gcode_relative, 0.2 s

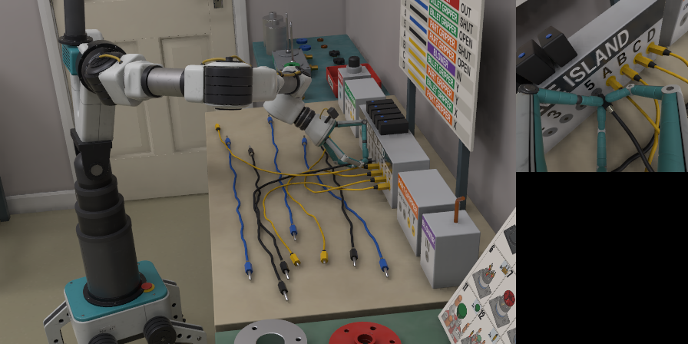R 649 -469 39, 64 -53 -55, -72 -15 -68, 8, tips 0 -5 162, 12 6 166, -12 6 166. Base. Camera -250 -1906 877, 33 83 -45, 91 -40 -6

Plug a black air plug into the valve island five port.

G91 G1 X0.7 Y-0.5 Z0.0 A0.0 B0.0 C0.0 S0.0
M100 (index) -1.7 -1.0 -2.0
M100 (middle) 1.9 0.7 -1.8
